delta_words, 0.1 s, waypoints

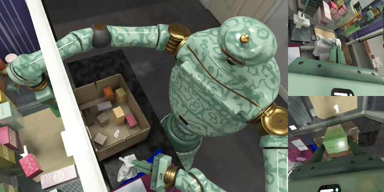R -270 746 398, 14 99 8, -43 -2 90, 76. L 58 758 156, -84 42 35, 5 -57 82, 3. Base. Camera 1171, 10 86 50, 99 -11 0

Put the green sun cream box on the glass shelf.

R close 26 L left 1 up 1 open 3
